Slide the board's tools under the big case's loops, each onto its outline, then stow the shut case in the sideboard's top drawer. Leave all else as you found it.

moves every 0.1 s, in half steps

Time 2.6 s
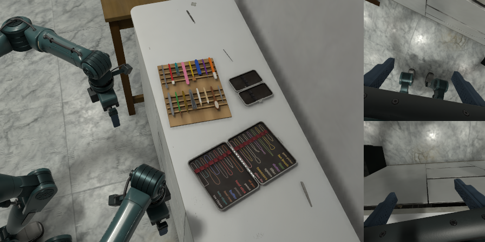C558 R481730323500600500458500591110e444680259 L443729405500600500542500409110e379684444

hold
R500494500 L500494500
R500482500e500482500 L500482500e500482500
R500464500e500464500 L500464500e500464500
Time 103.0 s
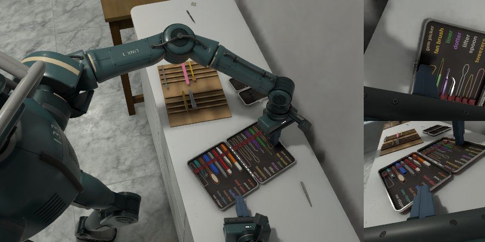C558 R540732334496540592600500504000e474697254 L571735379511598483415500448000e497662413

L479450525503504500500
L455460552504508502500
L437476575505510503500
L428490582505512503500e443478585
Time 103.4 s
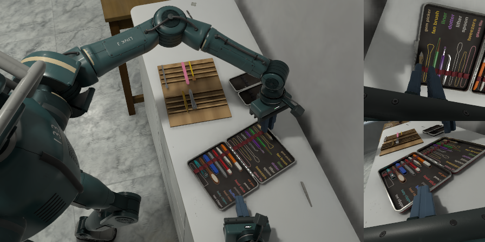C558 R540732334496540592600500504000e474697254 L563726389509599485412501452012e490656425

L427500585505512503500
L426500586505512503500
L426500586508512504500
L424500587508514504500
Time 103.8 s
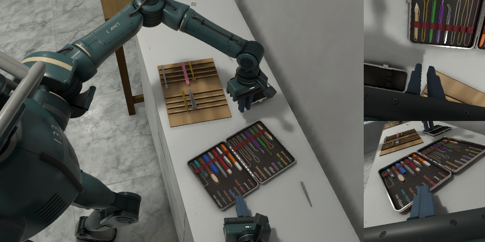C558 R540732334496540592600500504000e474697254 L547726407506599489409501460012e476655441

L427500585507514505500
L427502588507512505500
L427500588507512502500
L426500586507512502500
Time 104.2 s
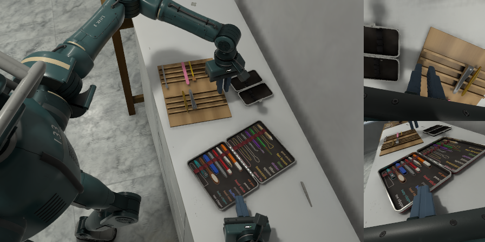C558 R540732334496540592600500504000e474697254 L531725425504600494405501468012e459658453

L426500586507512505500
L429500586507512505500
L430502585507512505500
L437506575507510502500
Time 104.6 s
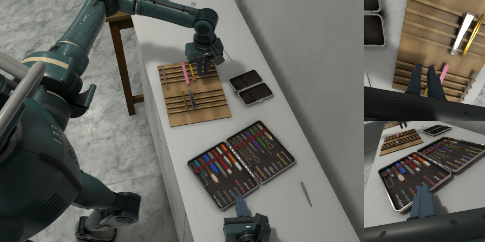C558 R540732334496540592600500504000e474697254 L516725442501600498403500477012e442664459

L455518552504508502500
L477528529
L493522511501502502500
hold
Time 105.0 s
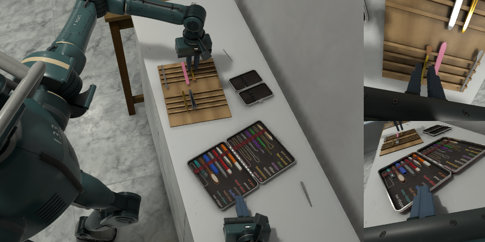C558 R540732334496540592600500504000e474697254 L509729450500600500402500481012e435666460

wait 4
L502500499
hold
hold
hold
L502510496
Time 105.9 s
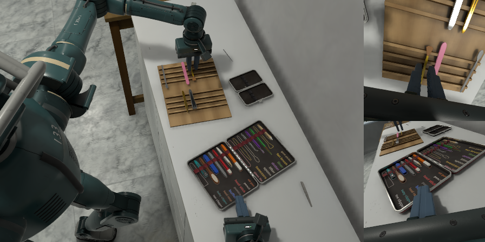C558 R540732334496540592600500504000e474697254 L510729450500600500402500481012e435666460

L502520493500502500500
L502522493
L500516497
L500510500
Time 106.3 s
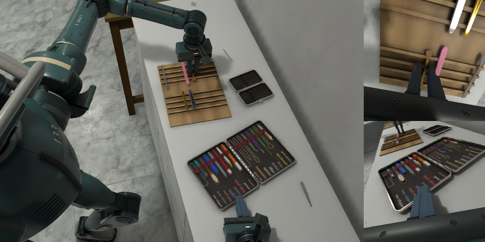C558 R540732334496540592600500504000e474697254 L510733448500600500402500482012e436666460

L500504500
hold
L500500500500500500488
hold
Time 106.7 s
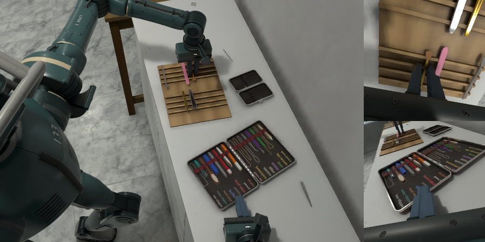C558 R540732334496540592600500504000e474697254 L510733448500600500402500482007e436666460

hold
hold
L502496499
L502480499
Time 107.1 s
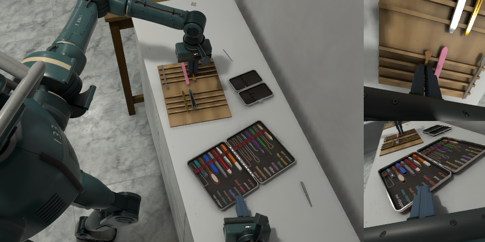C558 R540732334496540592600500504000e474697254 L510733448500600500402500482004e436666460

L506462492
L526460469497496500500
L547470441497492500500
L562486424497490500500
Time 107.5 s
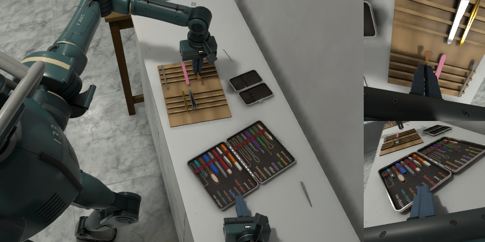C558 R540732334496540592600500504000e474697254 L515726442500600499402500479004e441664459

Re500498500 L567496417496490498500e581468476
L567502417496488498500
L568500416496488498500
L566504416496488498500
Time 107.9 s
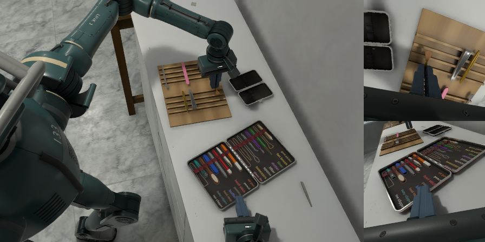C558 R540732334496540592600500504000e474697254 L529725425501600497404500471004e458657453

L568502416496488498500
L567502417496488498500
L568502416496488498500e573484441
L567502417495488497500e566486439
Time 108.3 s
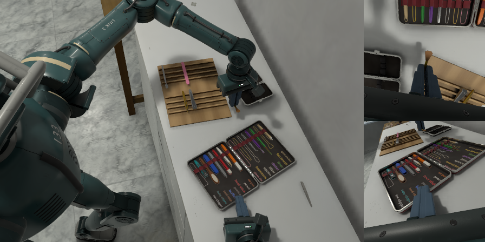C558 R540732334496540592600500504000e474697254 L543726407503600494407500463004e475654442

L567500417495490497500
L566502416496490498500
L567502415496488498500
L567502417496488498500
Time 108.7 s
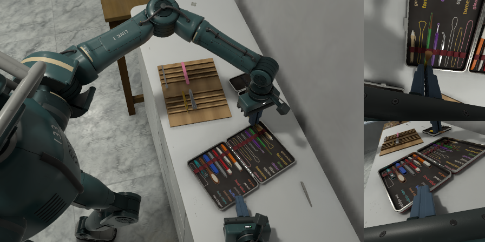C558 R540732334496540592600500504000e474697254 L557726390505600491411500455004e488654427

L567502417496488498500
L560510425497490497500
L550518438497492497500
L532528464499494498500e520520445
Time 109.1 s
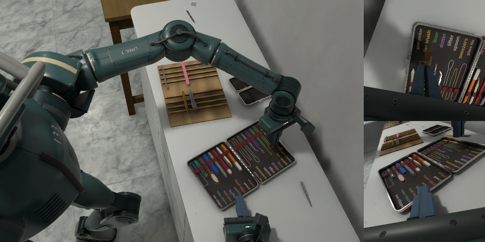C558 R540732334496540592600500504000e474697254 L570728374506599489414500449004e498659409

L514536486e510518471
L503526500e502508493
hold
hold
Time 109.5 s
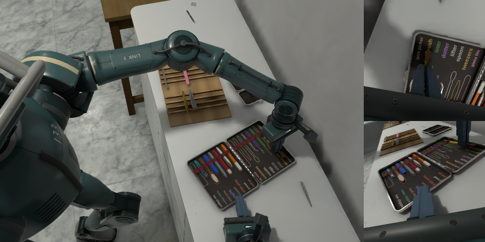C558 R540732334496540592600500504000e474697254 L571733373507599489415500448004e499661406

hold
hold
hold
L498506504
L496510508
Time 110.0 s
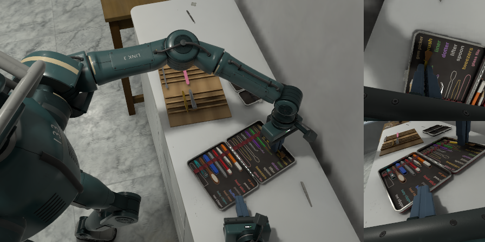C558 R540732334496540592600500504000e474697254 L571733373507599489415500448004e499661406

L494512512
L493508513
L492504512
L493500513
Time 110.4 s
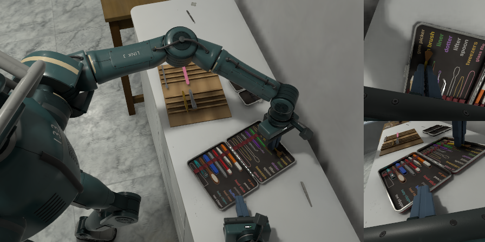C558 R540732334496540592600500504000e474697254 L569734376507599489415500448004e498661409

L494500512
L495500509
L497500505
L500500503500500500510
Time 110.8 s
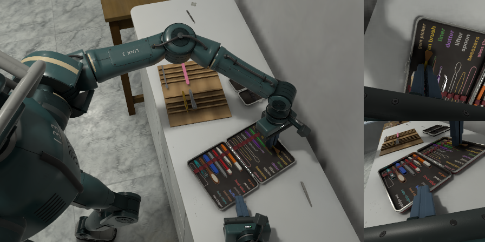C558 R540732334496540592600500504000e474697254 L568734377507599489415500448004e497661412

L501500502500500500506
hold
hold
hold
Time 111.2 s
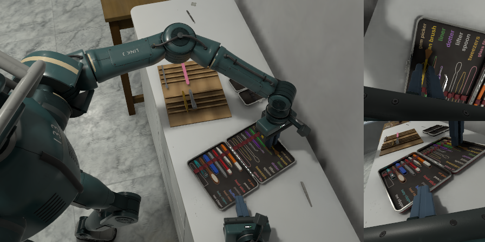C558 R540732334496540592600500504000e474697254 L568734378507599489415500448010e497661412

hold
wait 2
L510502481500498500490
L521502465
L527502454
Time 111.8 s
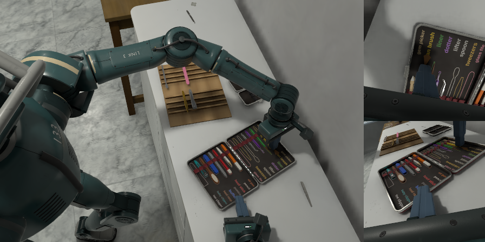C558 R540732334496540592600500504000e474697254 L570734375507599489415500447000e499662408

L526500459
L519500466
L515502477
L510508490
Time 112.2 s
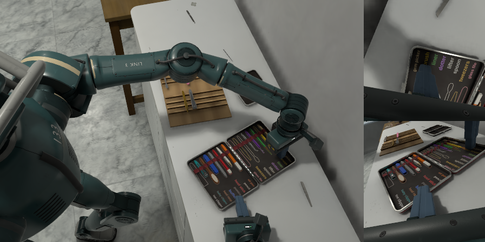C558 R540732334496540592600500504000e474697254 L575734367507599489415500447000e501664398

L505512496
L500508503
L495504507
L493502516
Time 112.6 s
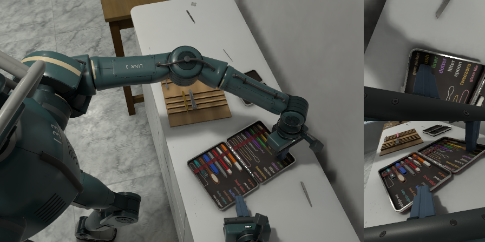C558 R540732334496540592600500504000e474697254 L575736367507599489415500447000e501665397

L489502522
L486500524
L486500524
L490500519
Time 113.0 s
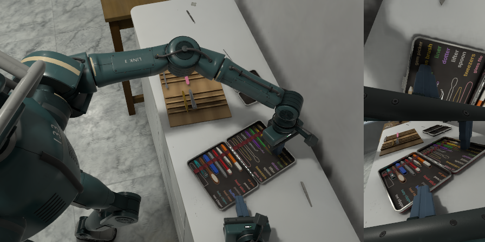C558 R540732334496540592600500504000e474697254 L572736372507599489415501447000e500664404

L492502512
L495502507
hold
hold
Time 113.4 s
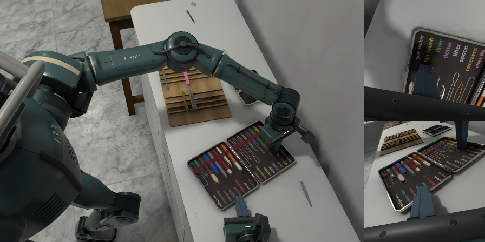C558 R540732334496540592600500504000e474697254 L571736373507599489415500447000e499663407

hold
Re500502500 L503480497e502484493
L499460498501500502515
L473450514501504502500
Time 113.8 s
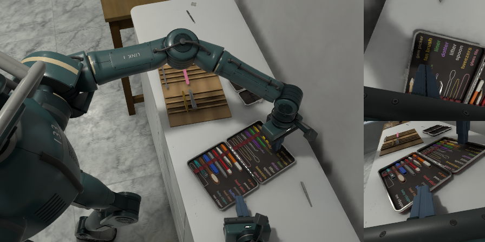C558 R540732334496540592600500504000e474697254 L570730373507599490415500447005e499660407

L442458537503508503500
L420474554504512502500
L411492559504514502500e446472595
L406500561505516503500
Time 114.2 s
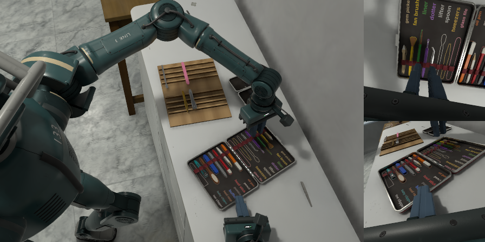C558 R540732334496540592600500504000e474697254 L553726384505600492411501455015e490653425

L406500561505516503500
L404500563505516503500
L404500563505516503500
L406500561505516503500e423504567
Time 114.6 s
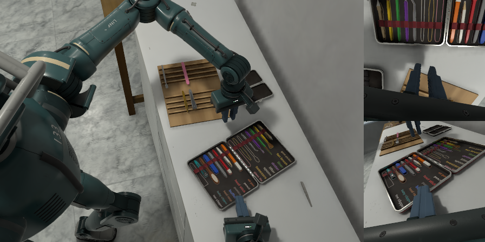C558 R540732334496540592600500504000e474697254 L533725397503600496406501465015e475653442

L404500563505516503500
L406500561505516503500
L407500563505516503500
L410502560505514503500
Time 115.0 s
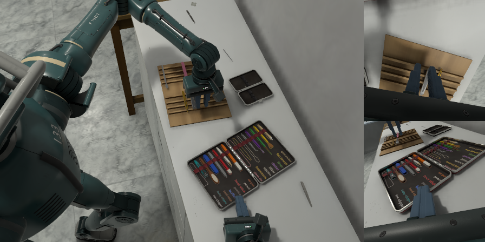C558 R540732334496540592600500504000e474697254 L513725410501600499403501476015e456657454

L419506556505512503500
L445518537505508503500
L471526521503506503500
L489522509
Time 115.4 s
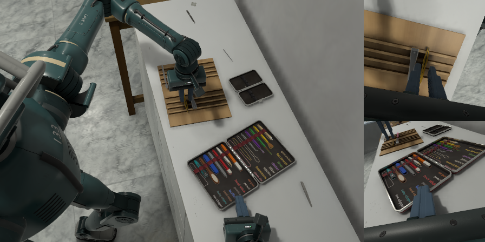C558 R540732334496540592600500504000e474697254 L503729416499600501402500482015e442663459

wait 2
L502500499
L502502499
L502510496500498500500
L502518493500496500500
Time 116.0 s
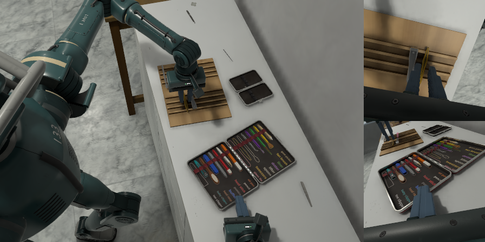C558 R540732334496540592600500504000e474697254 L503729416499600501402500482015e443663459

L503520495
L503516497
L502510499
hold
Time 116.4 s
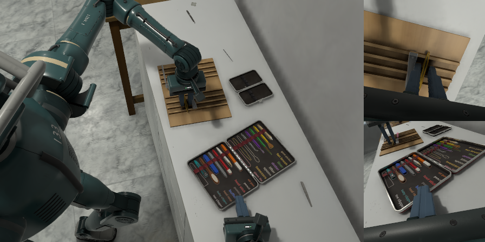C558 R540732334496540592600500504000e474697254 L503733415499600501402500480015e444663459

L500502500
L500500500500500500485
hold
hold
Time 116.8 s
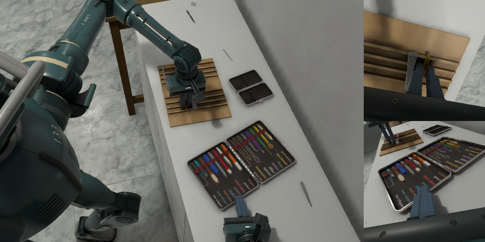C558 R540732334496540592600500504000e474697254 L503733415499600501402500480009e444663459

hold
L500498500
L502480499
L506462495500498500500
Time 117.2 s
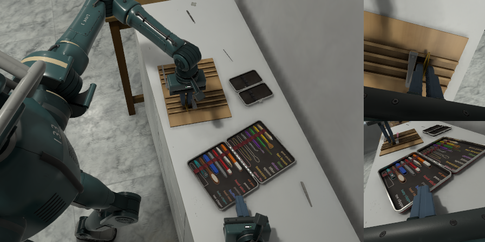C558 R540732334496540592600500504000e474697254 L503730415500600501402500480008e444663459

L527460473500494500500
L550470447499490498500
L567486427497488500500
L572498424497486500500e597462452
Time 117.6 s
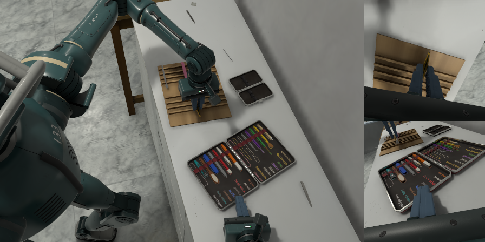C558 R540732334496540592600500504000e474697254 L514725404500600500404500473008e456658454

L575504421499486498500e595464443
L572504424499486498500e589470435
L572504424499486498500
L573504422497486497500
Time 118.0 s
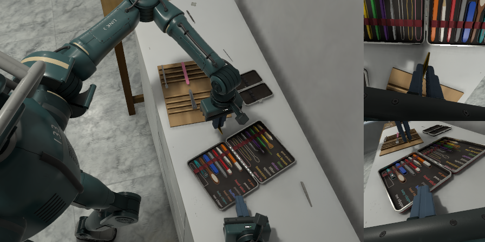C558 R540732334496540592600500504000e474697254 L529726388500600500407500463008e475652441

L573504422496486498500
L573504422496486498500
L575504424499486498500
L570506425499486498500e553502413
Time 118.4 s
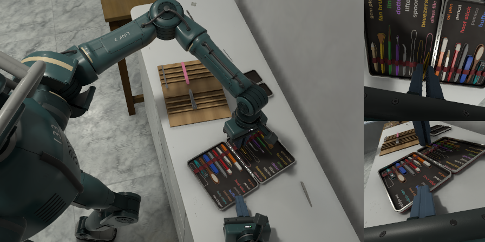C558 R540732334496540592600500504000e474697254 L543727373501600498411500455008e490652425

L565510431499488498500
L555518445499490498500
L535530467499494498500
L514536489
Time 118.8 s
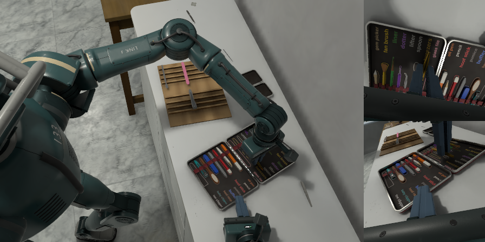C558 R540732334496540592600500504000e474697254 L554732361502600497414500448008e497656410

L503524500
hold
L500500500
hold
L500502500
L497506505500498500500
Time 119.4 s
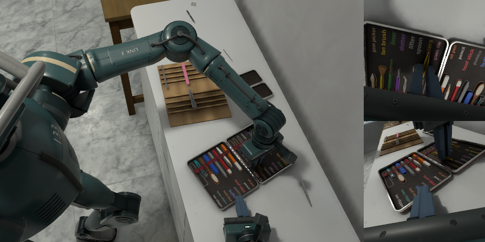C558 R540732334496540592600500504000e474697254 L554734362502600497414501448008e498657410

L493510511500496500500
L490510513500496500500
L490508513500496500500
L491504515
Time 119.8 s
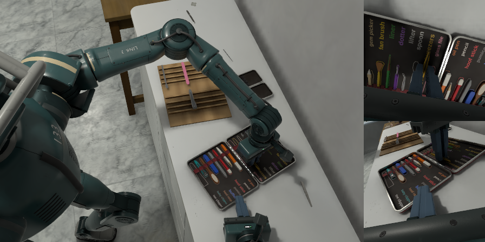C558 R540732334496540592600500504000e474697254 L552735364503600497416501446008e497657413

L491502518
L489500522
L488502523501500502500
L486502524
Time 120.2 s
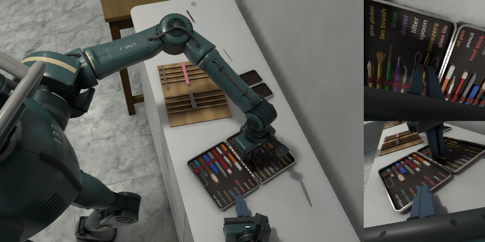C558 R540732334496540592600500504000e474697254 L550735368503600497416501446008e495657417

L485502525503502503500e490490519
L488502523
L491502515501500502500
hold
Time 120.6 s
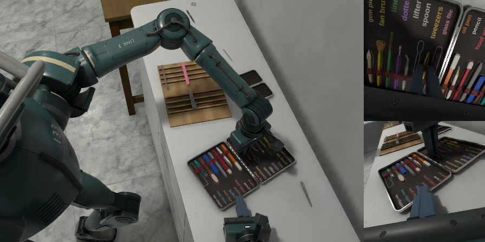C558 R540732334496540592600500504000e474697254 L548736372501600499416500446008e493656420

L498500501502500499510
L500500500500500500506
hold
hold
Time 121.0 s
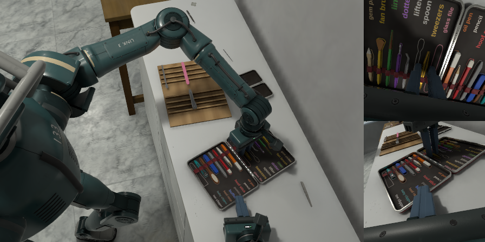C558 R540732334496540592600500504000e474697254 L547736372501600499416501446014e493656420

hold
hold
L500480500
L498458504500500500506
L484450528500504500500
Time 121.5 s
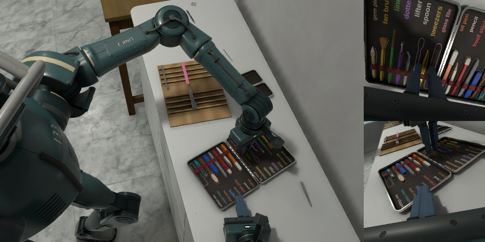C558 R540732334496540592600500504000e474697254 L547733373501600499416501446014e492654421

L467460558501508502500
L456474582501512502500
L451490589500514500500e438494576
L448500594500514500500e431502577
